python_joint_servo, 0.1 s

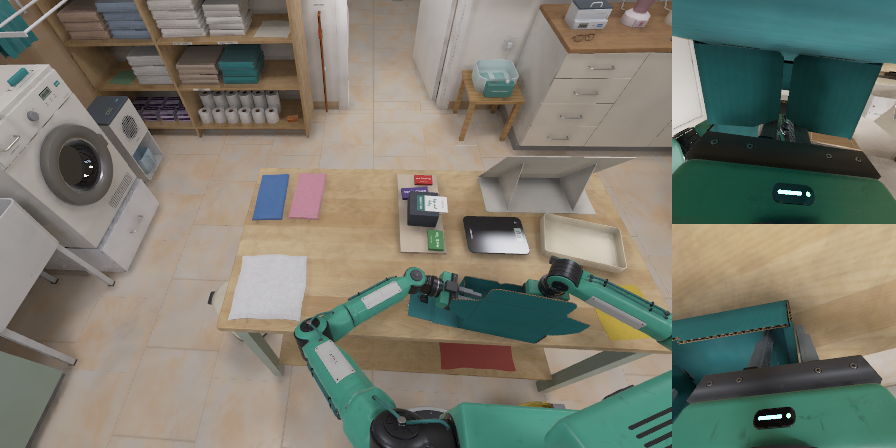R joints 55 48 -68 112 67 -94 68, 515 -230 917, 0 0 -100, -16 -99 0, 34. L joints 47 33 -73 92 140 -45 85, 510 -44 953, -20 -97 -14, 98 -21 7, 15. Torso joints 706. Base. Camera 53 326 1988, 58 8 -81, 7 -100 -5
right.servo_j([0.960, 0.840, -1.183, 1.955, 1.171, -1.637, 1.187])
right.gripper.move(0.034)
left.servo_j([0.828, 0.576, -1.269, 1.610, 2.444, -0.792, 1.479])
left.gripper.move(0.015)
torso.move(0.706)
base.move(0.000, 0.000, 0.000)

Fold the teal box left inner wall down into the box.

right.servo_j([0.951, 0.850, -1.185, 1.948, 1.165, -1.625, 1.174])
right.gripper.move(0.025)
left.servo_j([0.814, 0.572, -1.265, 1.596, 2.452, -0.800, 1.468])
left.gripper.move(0.017)
